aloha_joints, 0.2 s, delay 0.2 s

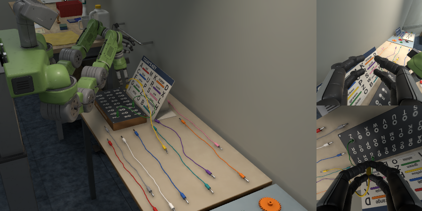R joints -51 70 17 26 44 -141 31, 517 274 221, 17 -7 -98, 33 94 -1, 0, tips 18 -4 147, 18 6 147, -18 6 146, -18 -10 147. L joints 46 41 62 9 122 -133 68, 617 417 355, 57 -74 -36, -79 -61 0, 21, tips 18 19 146, 18 -18 147, -18 -18 147, -18 19 146. Torso joints 629. Base. Camera -111 -1356 1051, 40 78 -49, 89 -45 1
[0.799, 0.719, 1.090, 0.160, 2.137, -2.324, 1.189, 0.17, 0.018, 0.019, 0.146, 0.018, -0.018, 0.147, -0.018, -0.018, 0.147, -0.018, 0.019, 0.146, -0.891, 1.224, 0.291, 0.455, 0.767, -2.453, 0.539, 0.00, 0.018, -0.004, 0.147, 0.018, 0.006, 0.147, -0.018, 0.006, 0.146, -0.018, -0.010, 0.147, 0.629, 0.000, 0.000, 0.000]

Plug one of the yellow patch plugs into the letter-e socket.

[0.798, 0.720, 1.089, 0.160, 2.137, -2.323, 1.188, 0.17, 0.018, 0.019, 0.146, 0.018, -0.019, 0.147, -0.018, -0.019, 0.146, -0.018, 0.019, 0.147, -0.947, 1.221, 0.136, 0.647, 0.519, -2.208, -0.014, 0.00, 0.018, 0.010, 0.139, 0.018, -0.017, 0.134, -0.018, -0.014, 0.135, -0.018, 0.012, 0.136, 0.629, 0.000, 0.000, 0.000]
